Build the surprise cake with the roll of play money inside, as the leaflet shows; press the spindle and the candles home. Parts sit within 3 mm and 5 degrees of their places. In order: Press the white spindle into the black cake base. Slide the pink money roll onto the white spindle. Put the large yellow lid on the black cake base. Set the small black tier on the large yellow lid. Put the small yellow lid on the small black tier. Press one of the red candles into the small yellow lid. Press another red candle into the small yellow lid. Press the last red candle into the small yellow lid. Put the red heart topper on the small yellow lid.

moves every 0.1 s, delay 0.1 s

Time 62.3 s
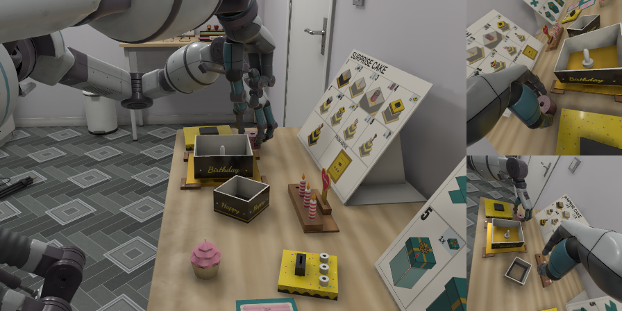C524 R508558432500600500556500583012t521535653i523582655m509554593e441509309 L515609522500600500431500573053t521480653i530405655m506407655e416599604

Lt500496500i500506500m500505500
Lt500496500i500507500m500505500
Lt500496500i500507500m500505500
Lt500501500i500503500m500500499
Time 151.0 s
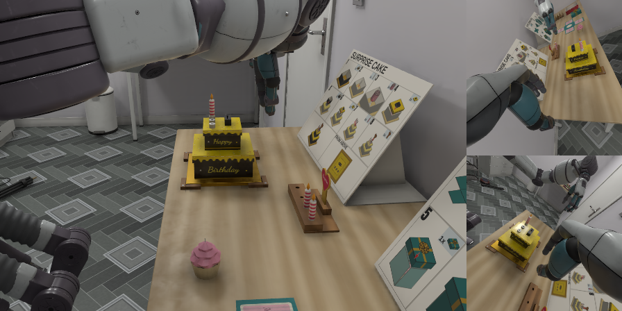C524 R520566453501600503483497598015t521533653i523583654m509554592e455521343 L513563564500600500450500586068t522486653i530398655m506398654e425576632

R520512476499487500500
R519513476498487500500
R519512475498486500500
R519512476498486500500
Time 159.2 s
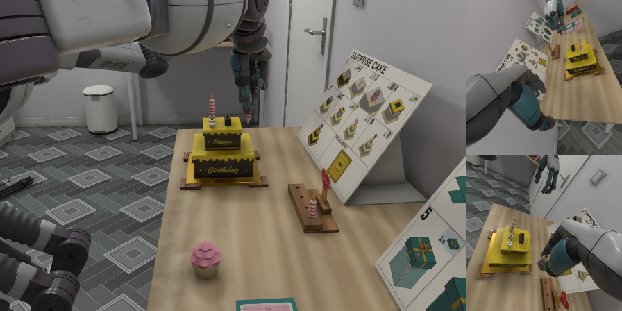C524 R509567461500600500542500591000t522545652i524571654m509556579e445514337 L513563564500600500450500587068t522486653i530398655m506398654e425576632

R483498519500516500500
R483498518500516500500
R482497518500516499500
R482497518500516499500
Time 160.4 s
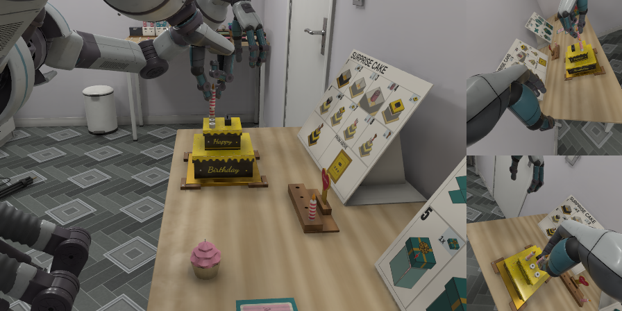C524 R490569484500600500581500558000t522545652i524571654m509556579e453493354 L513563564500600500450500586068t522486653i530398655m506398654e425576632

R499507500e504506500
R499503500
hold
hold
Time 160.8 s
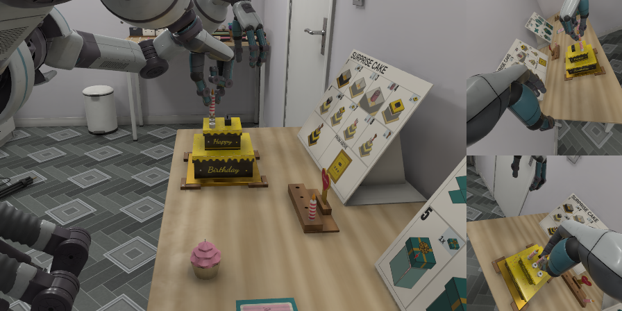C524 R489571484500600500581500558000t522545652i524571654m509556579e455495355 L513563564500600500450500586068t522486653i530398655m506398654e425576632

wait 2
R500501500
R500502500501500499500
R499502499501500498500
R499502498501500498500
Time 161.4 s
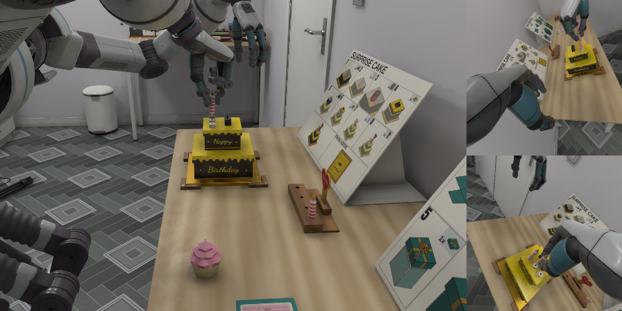C524 R489572484501600501581499558000t522545652i524571654m509556579e455495354 L513564564500600500450500586068t522486653i530398655m506398654e425576632

R499502499502500498500
R500503499502500498500
R500502499
R500502499501500499500
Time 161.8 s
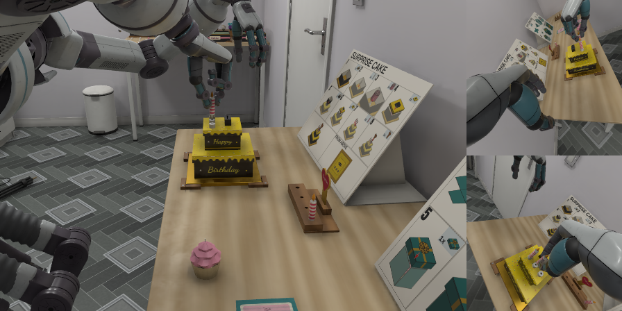C524 R489573483504600503581495558000t522545652i524571654m509556579e454497353 L513563564500600500450500586068t522486653i530398655m506398654e425576632

hold
hold
hold
R499500500
hold
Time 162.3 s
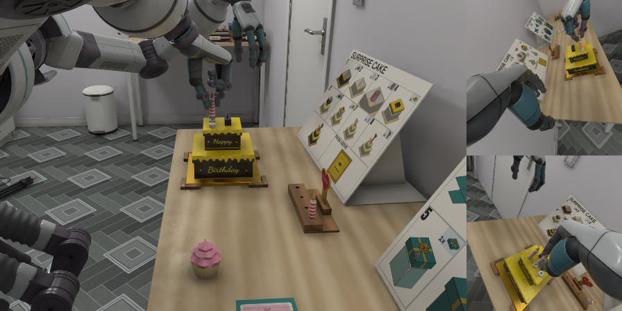C524 R489573483505600503581494558000t522545652i524571654m509556579e454498352 L513564564500600500450500586068t522486653i530398655m506398654e425576632

R499500500
R499501500
hold
R500502500
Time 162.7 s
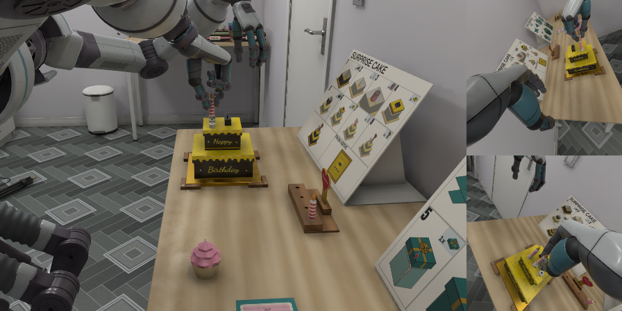C524 R489573483505600503581494558000t522545652i524571654m509556579e454498352 L513563564500600500450500586068t522486653i530398655m506398654e425576632

hold
R500502501
R500502501
R500502500
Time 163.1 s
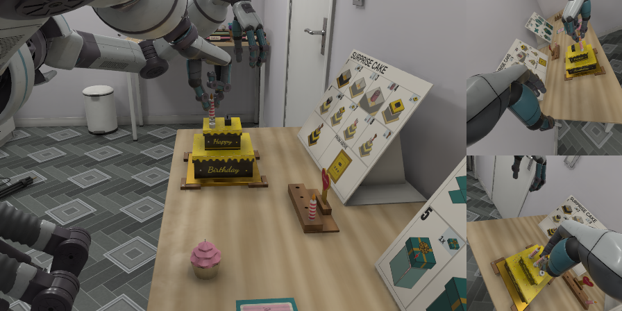C524 R489574483505600503581494558000t522545652i524571654m509556579e454498352 L513563564500600500450500586068t522486653i530398655m506398654e425576632

hold
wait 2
R500501500t504516495i503484494
R500502500t504517495i503483494
R501502500
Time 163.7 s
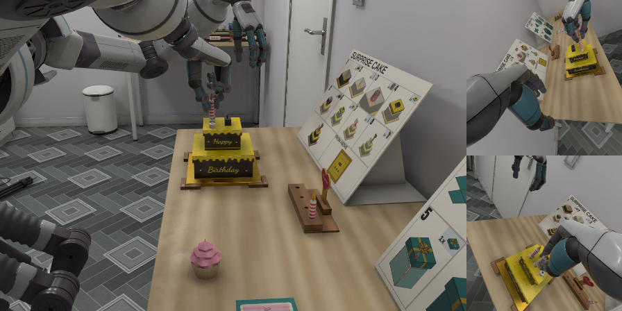C524 R489575483505600503581494558000t522545652i525571654m509556579e454498352 L513563564500600500450500586068t522486653i530398655m506398654e425576632

R501502500
R500502500
R499503500
hold
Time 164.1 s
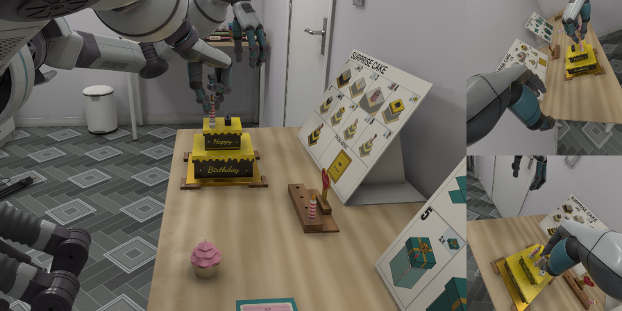C524 R489575483505600503581494558000t522545653i525571655m509556579e455498352 L513564564500600500450500586068t522486653i530398655m506398654e425576632

R500502500
R501503500
R501503500
R500504500
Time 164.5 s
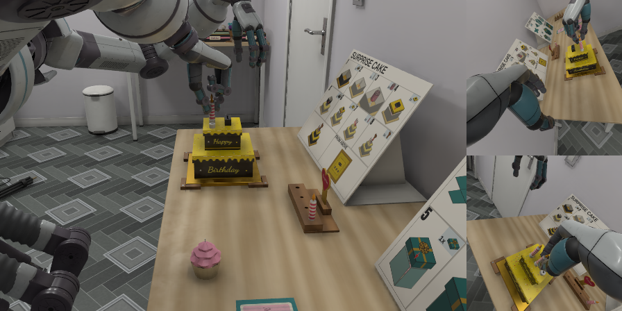C524 R489576483505600504581494558000t522545653i525571654m509556579e455499352 L513563564500600500450500586068t522486653i530398655m506398654e425576632

R500505500
hold
R501505500
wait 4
R500504500
R501503500
R501501500
R500500500
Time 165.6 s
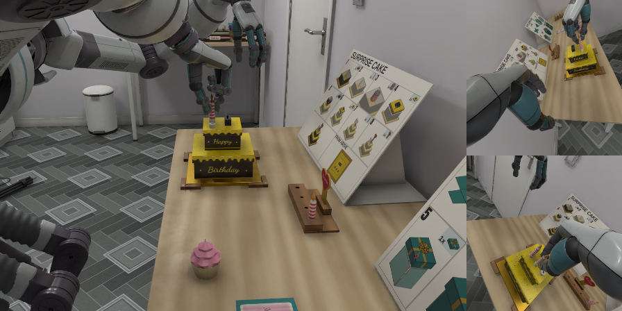C524 R489576483505600504581494558000t522545653i525571654m509556579e455499352 L513563564500600500450500586068t522486653i530398655m506398654e425576632

R500500500
R500499500
R500498500
hold
hold
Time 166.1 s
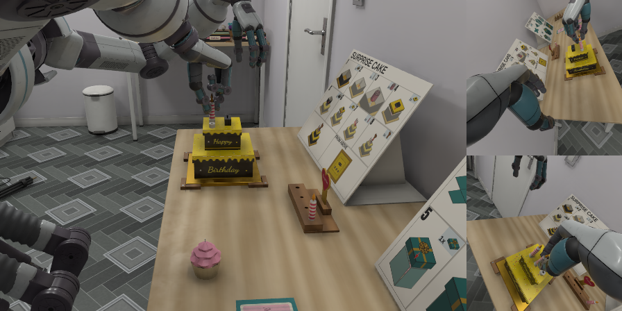C524 R489575483505600503581494558000t522545653i525571655m509556579e455498352 L513563564500600500450500586068t522486653i530398655m506398654e425576632

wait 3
R500501500
hold
R500502500
hold
hold
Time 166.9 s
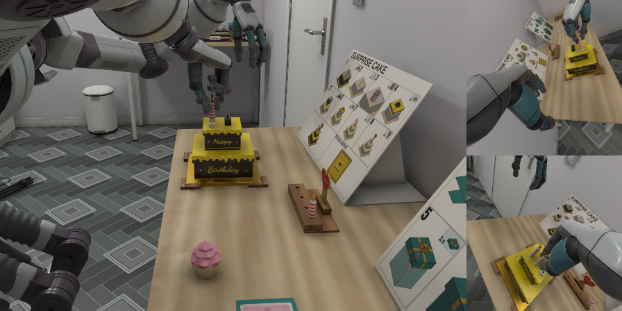C524 R489576483505600503581494558000t522545653i525571655m509556579e455498352 L513563564500600500450500586068t522486653i530398655m506398654e425576632

R500501500
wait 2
Rt502509497i501491497
Rt500499500i500499500
Ri500501500
hold
Rt501500500i500501500
Rt500499500
Rt500495500i499505500m500500501
Rt500490500i499510499m500500502
Rt500491500i499509500m500499509
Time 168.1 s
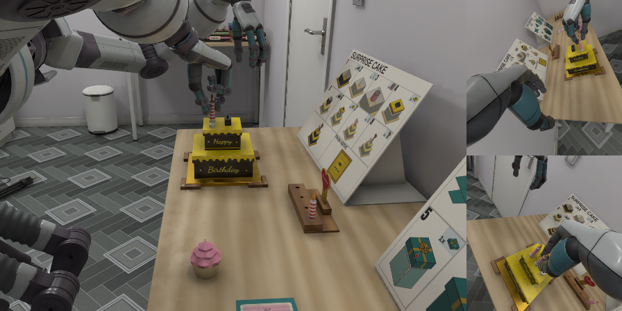C524 R489576483505600503581494558003t522541653i524575655m509556579e455498352 L513563564500600500450500586068t522486653i530398655m506398654e425576632

Rm500499506
Rt499498500m500500508
Rm499500507
hold
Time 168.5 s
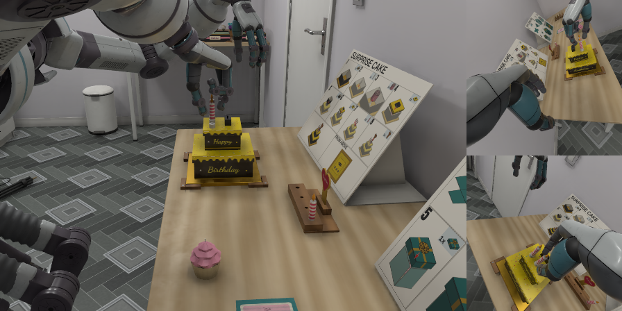C524 R489576483505600503581494558016t522533653i523583655m509554587e455498352 L513563564500600500450500586068t522486653i530398655m506398654e425576632

hold
R500496500m500500501
R500492500
R500484500e495495498
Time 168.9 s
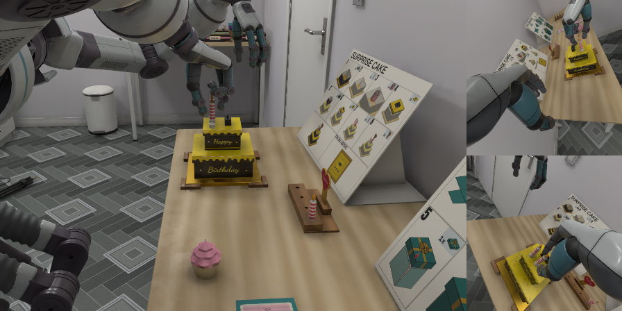C524 R489576483505600503581494558016t521532653i523584655m508554592e455498352 L513564564500600500450500586068t522486653i530398655m506398654e425576632

R500477500e493493498
R500471500e491490498
R502470498500498500500e489490497
R509477492499495500500e489499490
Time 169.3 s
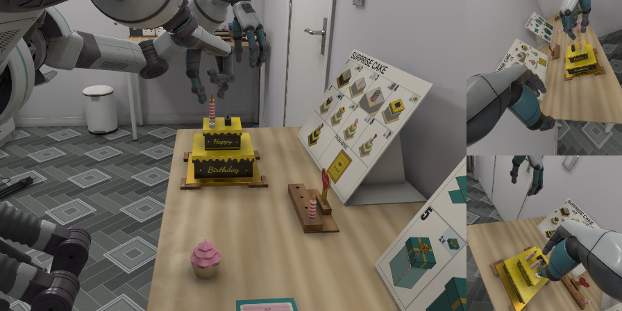C524 R489567483505600504581494558016t521532653i523584655m508554593e452495351 L513564564500600500450500586068t522486653i530398655m506398654e425577632

R516488486499491500500
R522497480500487500500
R525502478500485501500
R527504477499485501500
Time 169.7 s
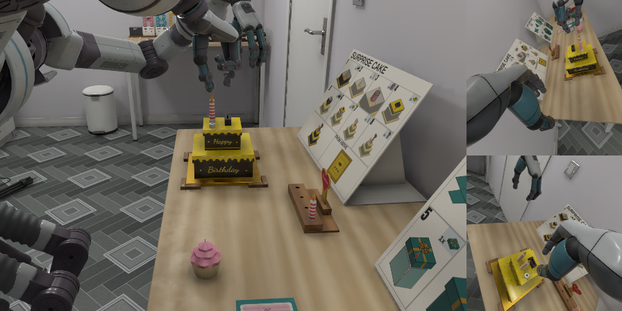C524 R495560478505600503573495568016t521532653i523584655m508554593e447498346 L513564564500600500450500586068t522486653i530398655m506398654e425577632

R527504477499485501500
R527503477499485500500
R526503476499485500500e499521490
R526504476499485500500
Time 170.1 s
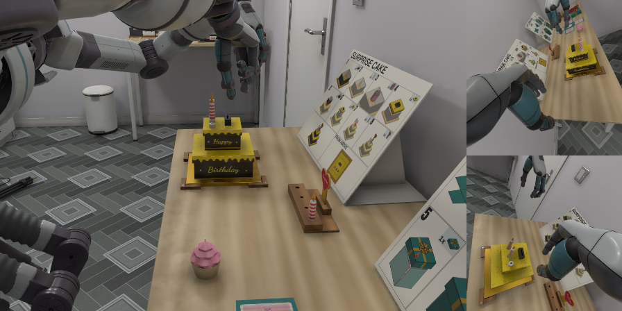C524 R506562468503600503556496582016t521532653i523584655m508554593e445506340 L513563564500600500450500586068t522486653i530398655m506398654e425577632

R525506476499486501500
R522507475499487501500
R519508473499489500500
R517509472500490500500
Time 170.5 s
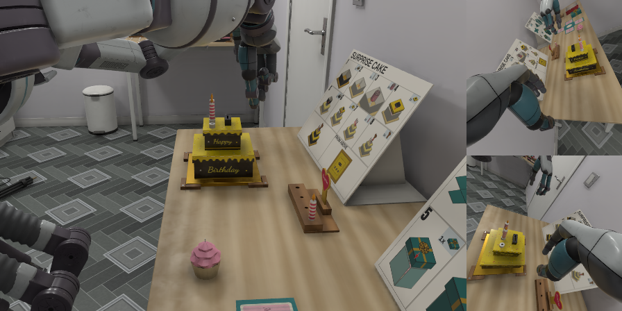C524 R516564458502600502538498592016t521532653i523584655m508554593e445514337 L513564564500600500450500586068t522486653i530398655m506398654e425576632

R517510472499490500500
R517510472499490500500
R517510472499490501500e502513498
R517511472499490501500
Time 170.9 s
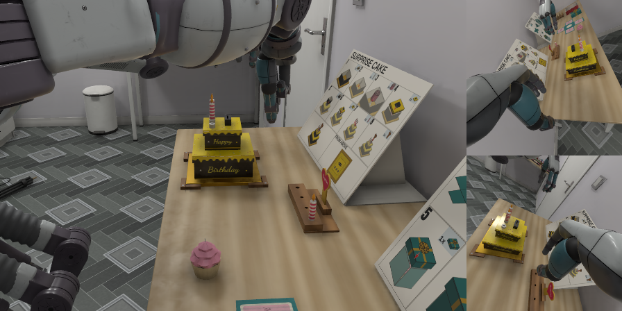C524 R523568446502600502524498597016t521532653i523584655m508554593e444519335 L513563564500600500450500586068t522486653i530398655m506398654e425576632

R517511472499490500500
R517510472499490500500
R517510472499490501500
R518511472499490501500
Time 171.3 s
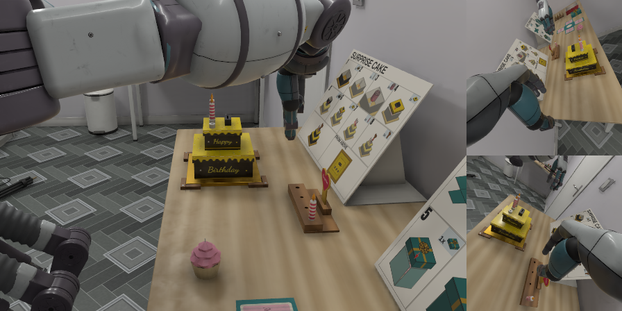C524 R530572434501600502509498600016t521532653i523584655m508554593e445523335 L513563564500600500450500586068t522486653i530398655m506398654e425576632

R517512472498490500500
R516512473498491500500
R514514476499492500500
R510521484499495500500
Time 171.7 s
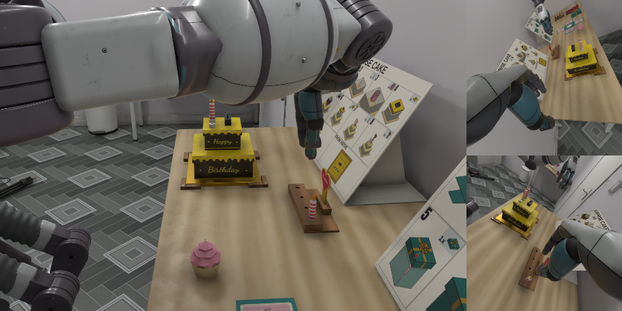C524 R537577422501600501495499600016t521532653i523584655m508554593e448525336 L513564564500600500450500586068t522486653i530398655m506398654e425576632

R505528493499498500500
R501530498e503511500
R500527500e502513499
R500520500e500508499
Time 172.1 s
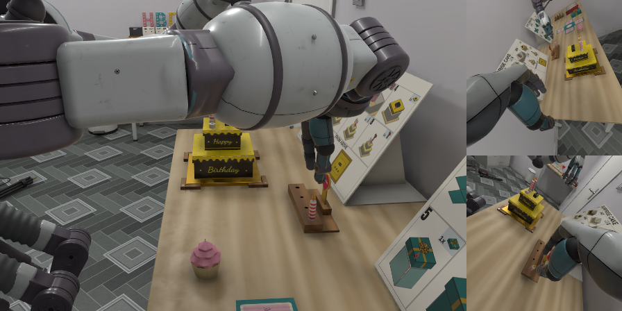C524 R539587418500600500490500599016t521532653i523584655m508554593e450529337 L513564564500600500450500586068t522486653i530398655m506398654e425576632

R500512500
hold
R500501500
hold
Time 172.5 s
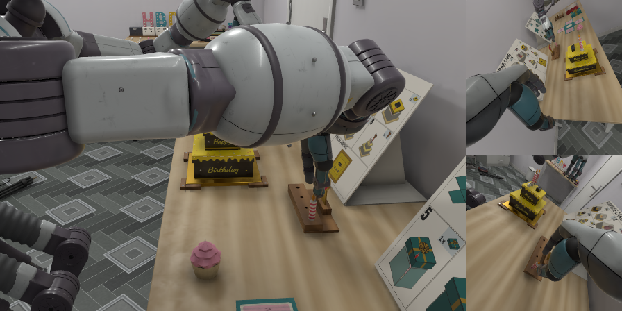C524 R539593418500600500490500600016t521532653i523584655m508554593e450531337 L513563564500600500450500586068t522486653i530398655m506398654e425576632

hold
R500502500
R500503500
R500506500
R500508500
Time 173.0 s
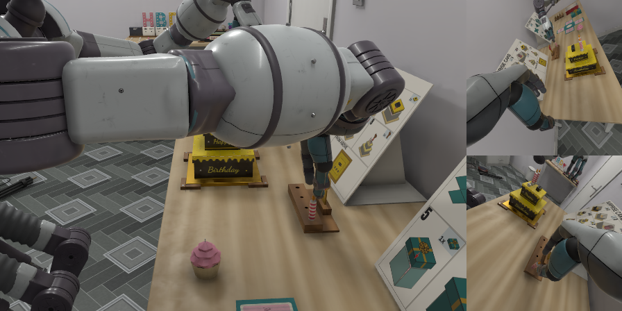C524 R539594418500600500490500600016t521532653i523584655m508554593e450531337 L513563564500600500450500586068t522486653i530398655m506398654e425576632

R500511500
R500513500
R500514500
R501514500
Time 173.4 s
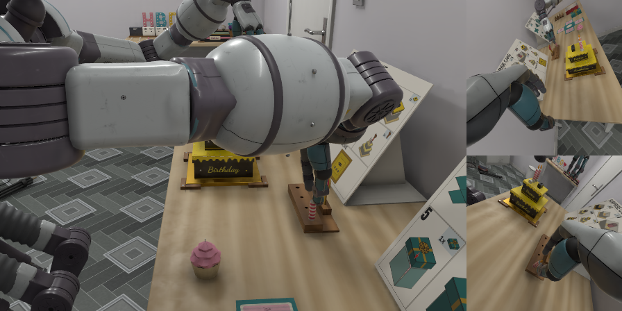C524 R539598418500600500490500600016t521532653i523584655m508554593e451533337 L513563564500600500450500586068t522486653i530398655m506398654e425576632

R501512500
R500510500
R500507500
R500504499
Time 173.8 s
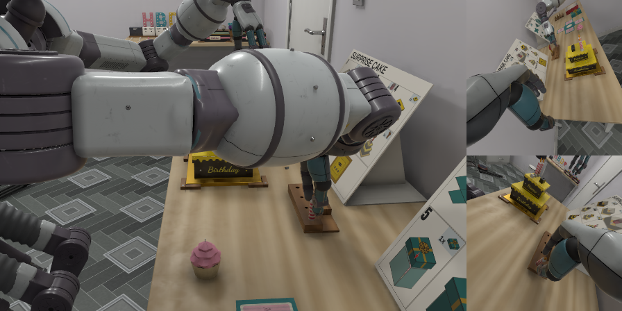C524 R540603418500600500490500600016t521532653i523584655m508554593e451534337 L513564564500600500450500586068t522486653i530398655m506398654e425576632

hold
hold
hold
Rt500503500i500496500
Rt500504500i500495500
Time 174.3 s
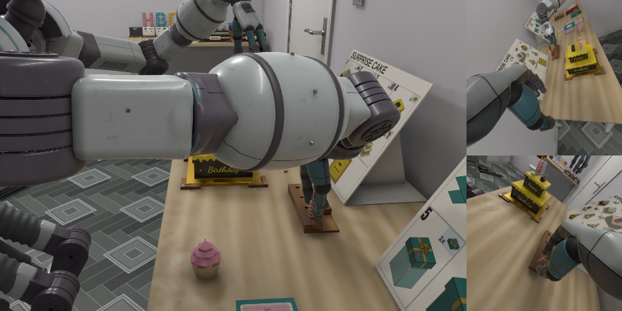C524 R540604418500600500490500600016t521533653i523583655m508554593e451534337 L513563564500600500450500586068t522486653i530398655m506398654e425576632

Rt500504500i500495500
Rt500504500i500495500
Rt500503500i501495500
Rt500503500i501494500
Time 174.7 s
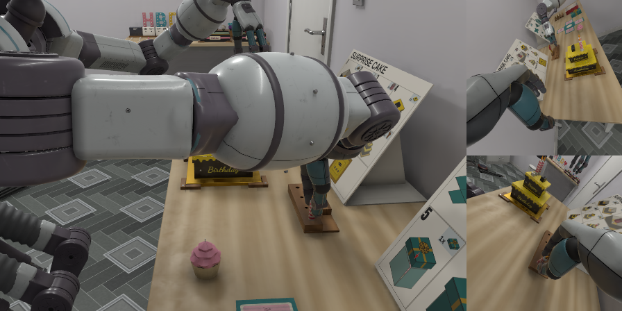C524 R540604418500600500490500600006t521538653i524576655m508554593e451534337 L513563564500600500450500586068t522486653i530398655m506398654e425576632

Rt500503500i501495500
Rt500504500i501495500
Rt500504500i501495500
Rt500499500i500499500
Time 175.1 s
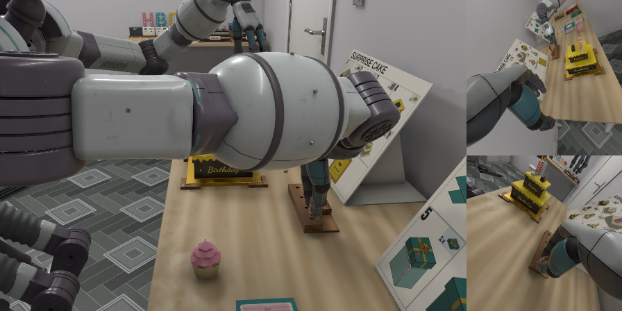C524 R540604418500600500490500600001t522541653i525571655m508554593e451534337 L513563564500600500450500586068t522486653i530398655m506398654e425576632

Rt500505498i500494497m500500499
R500501500t501511496i502488495m500500496
Rt502516495i503484494
Rm500500496
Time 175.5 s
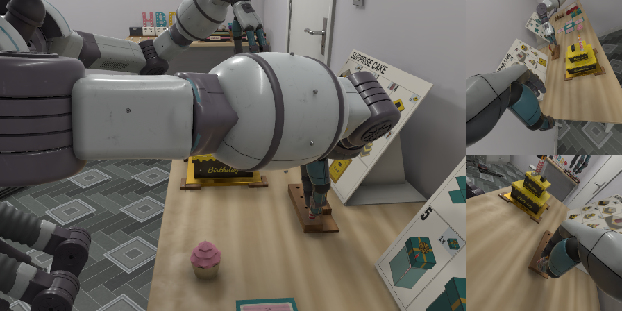C524 R540605418500600500490500600000t521542652i525569654m508554590e451534337 L513564564500600500450500586068t522486653i530398655m506398654e425576632

Rm500500496
Ri502486495m500500496
R500500500m500500496
hold
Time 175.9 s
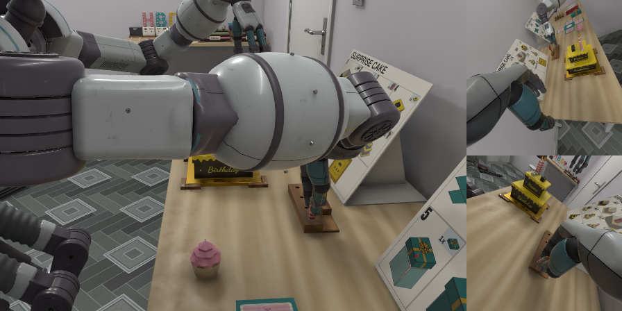C524 R540605418500600500490500600000t521542652i526569655m508554585e451534337 L513563564500600500450500586068t522486653i530398655m506398654e425576632

Rm501500496
R500499500
R500498500m500501497
R500496500
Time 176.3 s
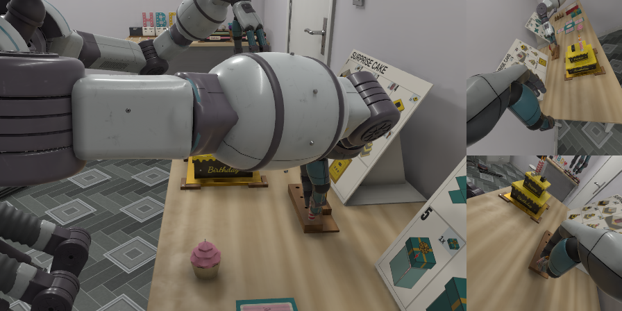C524 R540604418500600500490500600000t521542652i526569655m509554581e451534337 L513564564500600500450500586068t522486653i530398655m506398654e425576632

R500493500
R500491500
R500490500
R500491500
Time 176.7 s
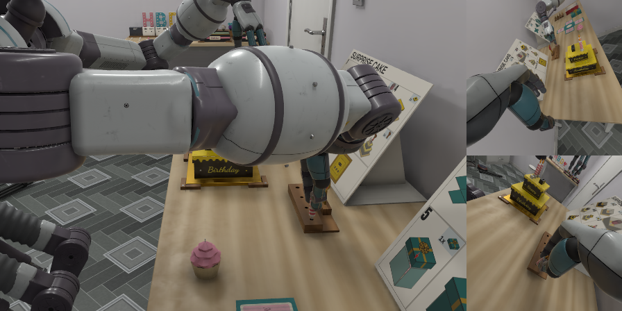C524 R540602418500600500490500600000t521543652i526569655m509555580e451534337 L513563564500600500450500586068t522486653i530398655m506398654e425576632

R500491500
R500489500
R500483500
R499477502
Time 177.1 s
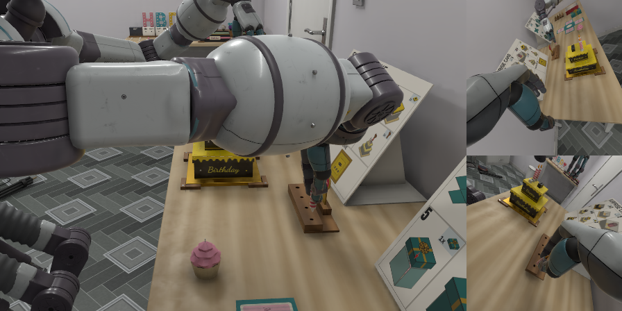C524 R540597418500600500490500600000t521543652i526569655m509555580e451532337 L513564564500600500450500586068t522486653i530398655m506398654e425576632

R497472504500502500500
R493474508500505500500
R488477514500508500500e490496493
R483481518500511501500t503514496m500500499
